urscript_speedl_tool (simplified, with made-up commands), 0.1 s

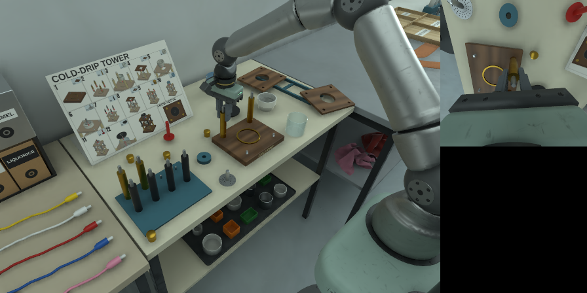R 15 577 808, -1 100 0, -82 -1 58, 21. Base. Camera 690, 0 66 75, 100 -1 0

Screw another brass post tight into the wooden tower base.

speedl(in_tool([-0.001, -0.005, 0.001, 0.01, 0.02, 2.07]), a=5)
rq_move(220)
set_base([0.000, 0.000, 0.00])
